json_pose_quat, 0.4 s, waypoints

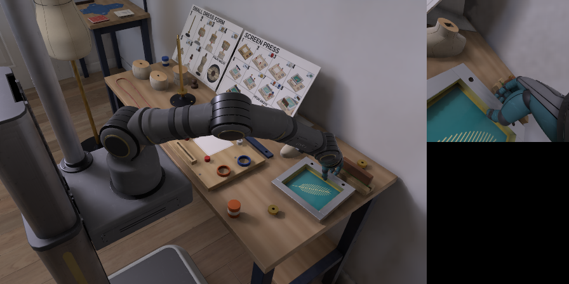R 600 -229 28, 0 0 -100, 100 8 0, 21, tips 13 24 104, 17 57 105, 3 58 105. Base. Camera -99 -613 762, 42 64 -64, 83 -56 0
{"arm": {"position": [0.600, -0.229, 0.028], "rotation": [0.000, -0.678, -0.735, 0.000], "gripper": 0.021, "thumb": [0.013, 0.024, 0.104], "index": [0.017, 0.057, 0.105], "middle": [0.003, 0.058, 0.105]}, "base": [0.000, 0.000, 0.000]}

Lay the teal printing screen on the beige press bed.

{"arm": {"position": [0.585, -0.190, 0.131], "rotation": [-0.001, -0.679, -0.734, -0.003], "gripper": 0.007, "thumb": [0.014, 0.042, 0.097], "index": [0.017, 0.045, 0.102], "middle": [0.004, 0.054, 0.103]}, "base": [0.001, 0.000, 0.000]}
